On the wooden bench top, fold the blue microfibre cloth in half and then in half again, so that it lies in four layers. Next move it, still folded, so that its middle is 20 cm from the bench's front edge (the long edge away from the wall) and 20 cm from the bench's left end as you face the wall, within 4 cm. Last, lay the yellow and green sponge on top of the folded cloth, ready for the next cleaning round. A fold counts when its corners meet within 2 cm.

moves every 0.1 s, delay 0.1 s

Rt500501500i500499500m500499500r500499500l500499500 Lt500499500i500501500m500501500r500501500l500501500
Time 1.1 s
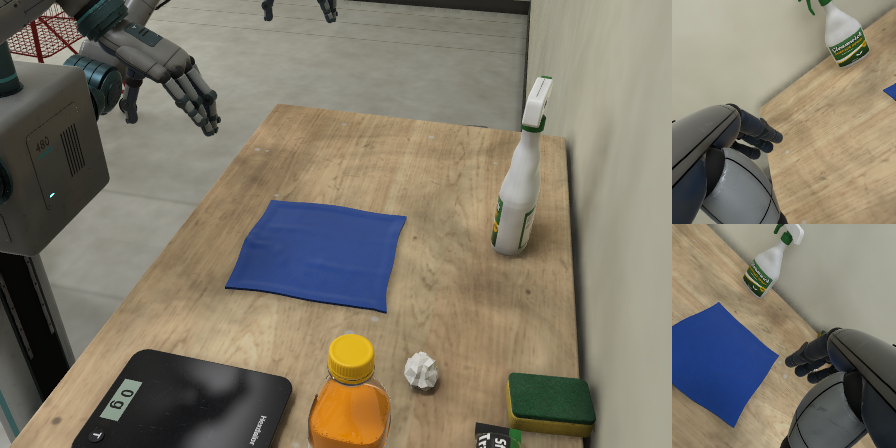C535 R445595440501600500599499486093t515490622i521603619m504605623r487605619l472601598e366583383 L483593535500600500401500514093t515510622i521397619m504395623r487394619l472398598e406588594

R506503499t500512500i500489503m500488500r500488500l500492504 L504504494t500488500i500511503m500512500r500512500l500508504e505501498
R515509497i500490503 L509509485500501500500i500510503r500512500e514503495
R527516494500500501500t500511500m500489500r500490499 L517516475500502501500t500489500m500511500r500510499e521503490
R537520491t500511500i500492502m500488500r500490500l501495502 L522522467500503501500t500488500i500508502m500512500r500510500l500505502e523499485
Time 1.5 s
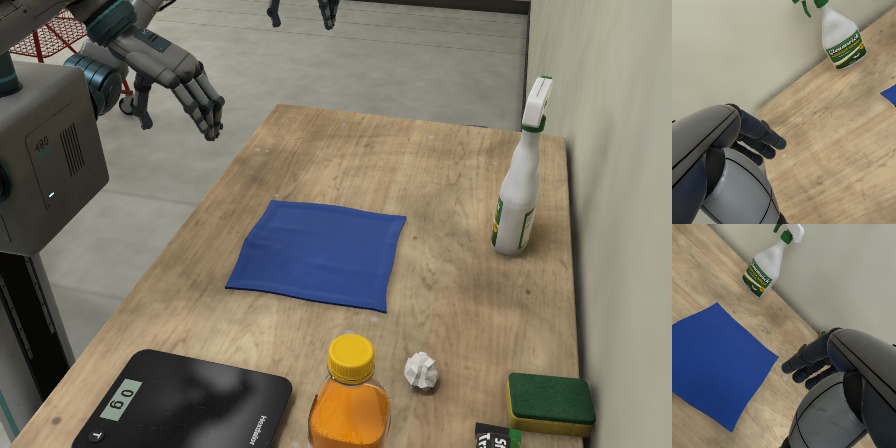C535 R449598439501600500599499486078t515501622i521594622m504594623r488594620l472594602e368583383 L485595531499600500401500515078t515499622i521406622m504406623r488406620l472406602e409589593

R541523490500499501500t500511500i500489501m500488500r500488500l501494502 L525524463500503501500t500489500i500511501m500512500r500512500l500506502e522496481
R541524491t500509500i500488501m500488500r500488500l500494502 L525524461500503500500t500491500i500512501m500512500r500512500
R541523491501500500500t500506500i500489500m500488500r500489500l500495502 L524524461500503500500t500494500i500511500m500512500r500511500l501504502
R542523491501500500500t500505500i500490500m500494500r500495500l500496502 L524525462500503500500t500496500i500510500m500505500r500505500l500503501
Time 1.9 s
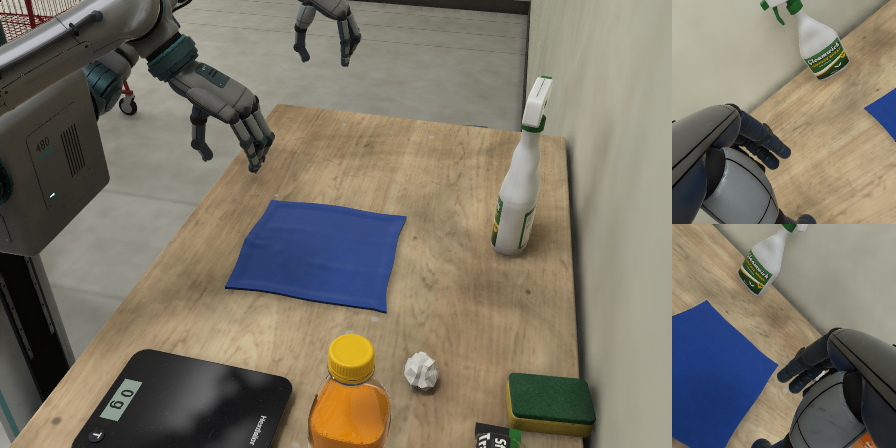C535 R467608435498600500599502487053t515513622i521581623m504580623r488580620l472588604e377585385 L496606514497600500402497520053t515487622i521418623m504421623r488420619l472412604e419587585

R542524491500499501500t500505500i500496500m500496500r500495500l500494502 L525525462500503500500t500495500i500504500m500504500r500505500l500505502
R542524491t500506500i500496500l500490502 L525525462500503500500t500494500i500504500l500508502
R543524491t500499499i500496499m500497499 L525525462500503500500t500500499i500504499m500503499l500510502
R542524491501500500500t501510498i500490499m500495499 L525524461500504500500t501490498i500510499m500505499
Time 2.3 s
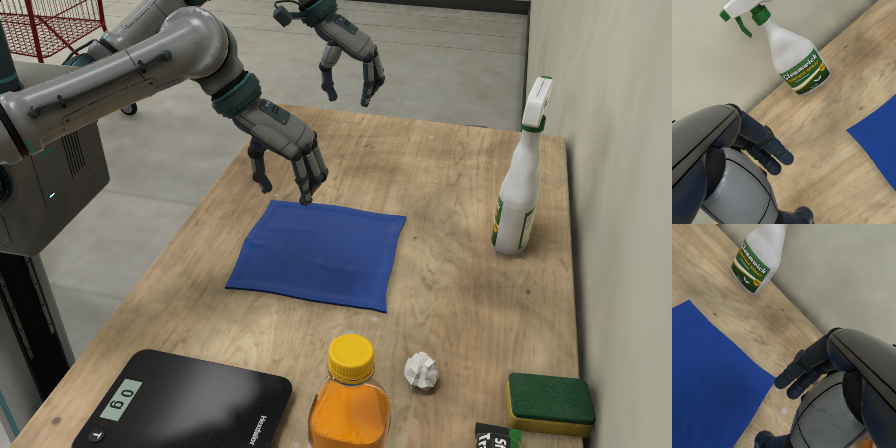C535 R488620430496600500599504487039t515519622i521573623m504573623r488574620l472577607e391589390 L508618495496600501403496525039t515481622i521427623m504427623r488426620l472421607e431586568

R542523491t500501500i500501500m500499500 L525524461500503500500t500499500i500499500m500501500
R542523490500499500500i500503500m500501500 L525524462500503500500t500498500i500497500m500499500
R540526491t499499500l501498500 L524527464500503500500l501502500
R537531492500500500500t500501500i500501500 L523530466500503500500i500499500e518519465
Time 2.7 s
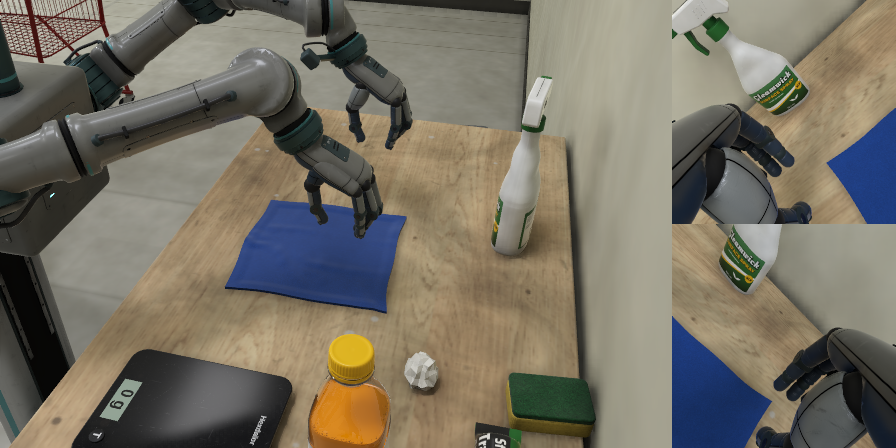C535 R504629427495600501599505488036t515521622i521572623m504572623r488574620l472576607e401593395 L517628480495600502405494530035t516478622i521428623m504428623r488426620l472424607e438588555

R530535494t500501500l500500501 L520535473e515521473
R520539496 L516540484499501499500l500501500e511519485
R511535498 L510537492e508516494
R505525499500500499500 L506528498
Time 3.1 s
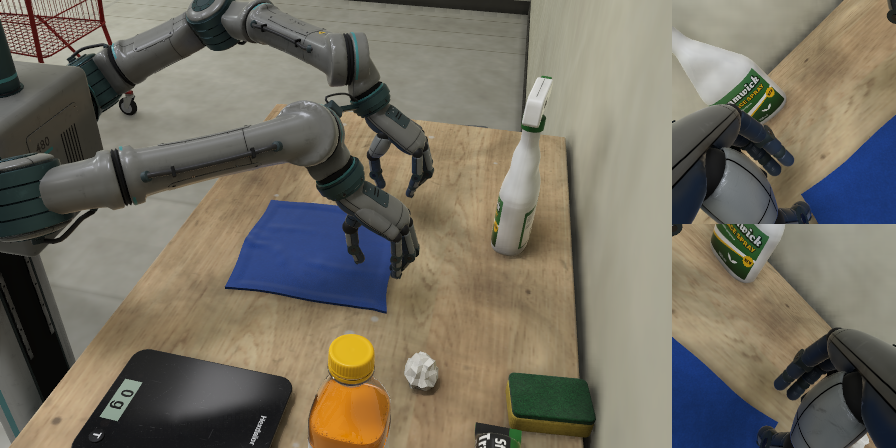C535 R515645424494600501599506488036t515522622i521573623m504573622r488574620l472575608e410601400 L524644470494600502405494532035t516478622i521427623m504427622r488426620l473426607e444596542

R502514499 L503516500
hold
R500501500
hold
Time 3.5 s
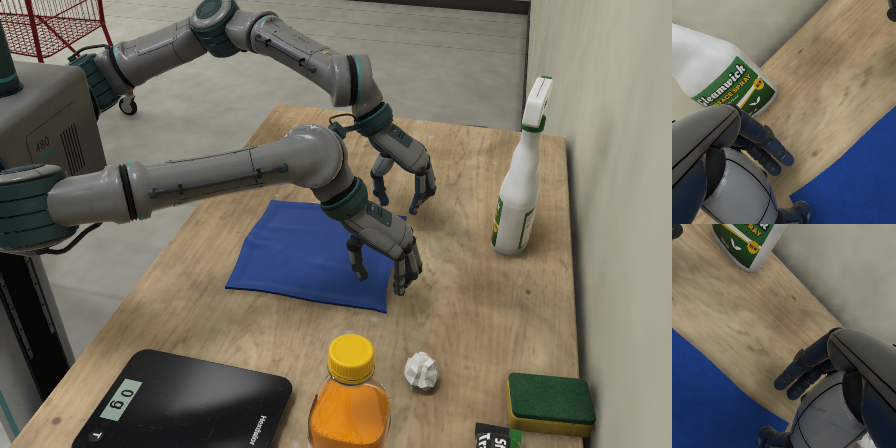C535 R516650424495600501599505488036t515522622i521573623m504573622r488574620l472575608e411604399 L526650469495600502405495532035t516478622i521427623m504427622r488426620l473427607e446600542

L500500500
hold
R499501500 L500502500
R498506499 L499507499
R498512497500499500500 L498512498
R498514497 L497513497500499500500
